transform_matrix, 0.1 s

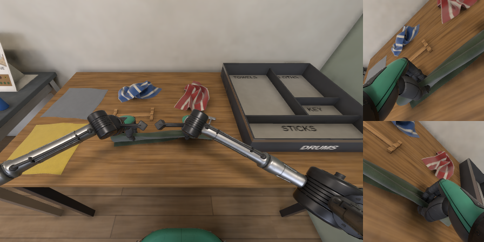R 487 -24 40, 0 0 -100, 100 0 0, 2, tips 15 37 123, 21 54 125, 4 54 124, -12 57 121, -28 55 109. L 486 201 39, 1 0 -100, -100 0 -1, 0, tips 16 -35 124, 22 -50 126, 4 -47 124, -12 -51 121, -28 -51 110. Base. Head 0 43. Camera 119 0 536, 67 0 -74, 0 -100 0
right matrix: 0.001 1.000 0.002 0.487 1.000 -0.001 -0.003 -0.024 -0.003 0.002 -1.000 0.040; gripper: 0.002; thumb: 0.015 0.037 0.123; index: 0.021 0.054 0.125; middle: 0.004 0.054 0.124; ring: -0.012 0.057 0.121; little: -0.028 0.055 0.109
left matrix: 0.000 -1.000 0.008 0.486 -1.000 0.000 -0.001 0.201 0.001 -0.008 -1.000 0.039; gripper: 0.000; thumb: 0.016 -0.035 0.124; index: 0.022 -0.050 0.126; middle: 0.004 -0.047 0.124; ring: -0.012 -0.051 0.121; little: -0.028 -0.051 0.110
base: 0.000 0.000 0.000
head: -0.001 0.749

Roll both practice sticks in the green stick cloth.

right matrix: 0.004 1.000 -0.001 0.475 1.000 -0.004 -0.001 -0.024 -0.001 -0.001 -1.000 0.036; gripper: 0.000; thumb: 0.016 0.043 0.121; index: 0.021 0.049 0.123; ring: -0.012 0.056 0.121; little: -0.027 0.054 0.109
left matrix: 0.001 -1.000 0.004 0.474 -1.000 -0.001 0.001 0.201 -0.001 -0.004 -1.000 0.033; thumb: 0.016 -0.047 0.121; index: 0.021 -0.043 0.123; middle: 0.004 -0.047 0.123; ring: -0.012 -0.050 0.121; little: -0.028 -0.049 0.110
